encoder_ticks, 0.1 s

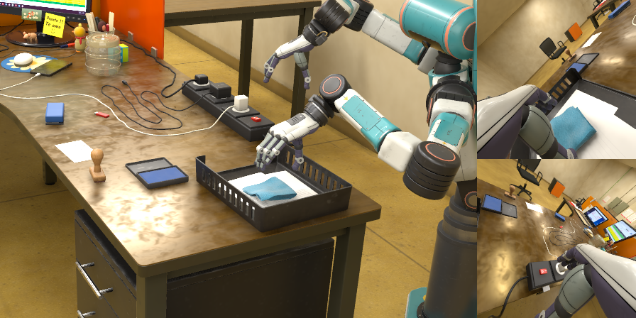R joints 127 14 -82 102 -105 97 -93, 546 79 171, 0 0 -100, 100 0 0, 93, tips 15 -10 122, 21 103 119, 4 105 123, -13 105 119, -28 101 98. L joints 18 87 13 135 51 -93 74, 490 413 76, 12 13 -98, -80 -57 -18, 85, tips 15 3 122, 21 -97 121, 4 -98 123, -13 -98 120, -28 -97 101. Torso joints 143. Camera 166 2120 858, 22 -89 -41, -96 -26 5
3495,2204,1117,3213,857,3156,985,93,15,-10,122,21,103,119,4,105,123,-13,105,119,-28,101,98,2250,3039,2200,3585,2632,985,2884,85,15,3,122,21,-97,121,4,-98,123,-13,-98,120,-28,-97,101,143

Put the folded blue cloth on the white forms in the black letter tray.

3496,2203,1117,3214,858,3157,986,93,15,-10,122,21,103,119,4,105,123,-13,105,119,-28,101,98,2277,3078,2214,3542,2705,999,2859,84,15,3,122,21,-97,121,4,-98,123,-13,-98,120,-28,-97,101,143
